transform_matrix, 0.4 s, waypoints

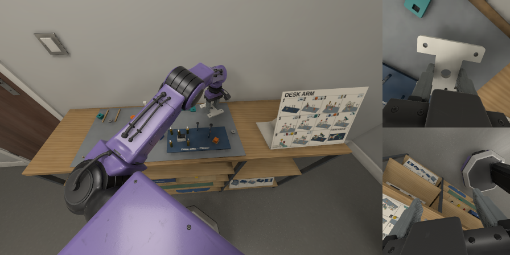R 392 -335 301, 0 0 -100, -99 10 0, 94. L 660 259 84, 0 0 -100, 88 -47 0, 43. Base. Head 34 52. Camera 114 42 615, 52 34 -78, 56 -83 0
right matrix: -0.105 -0.994 -0.001 0.392 -0.994 0.105 -0.002 -0.335 0.002 0.001 -1.000 0.301; gripper: 0.094
left matrix: 0.473 0.881 0.002 0.660 0.881 -0.473 0.000 0.259 0.001 0.002 -1.000 0.084; gripper: 0.043
base: 0.000 0.000 0.000
head: 0.589 0.901

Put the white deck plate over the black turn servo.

right matrix: -0.105 -0.994 0.000 0.391 -0.994 0.105 -0.001 -0.335 0.001 0.000 -1.000 0.301
left matrix: 0.923 0.386 0.002 0.570 0.386 -0.923 -0.001 0.277 0.002 0.002 -1.000 0.127; gripper: 0.033
